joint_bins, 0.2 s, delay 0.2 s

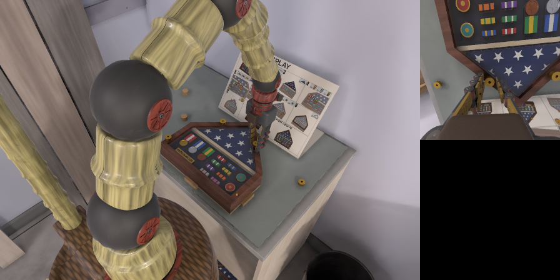R joints -6 20 40 87 0 33 -168, 588 57 106, 1 0 -100, 12 99 0, 31. Torso joints 340. Base. Camera -62 -291 909, 51 44 -74, 65 -76 0

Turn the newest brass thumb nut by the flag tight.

128 128 128 128 128 128 128 36 128 128 128 128
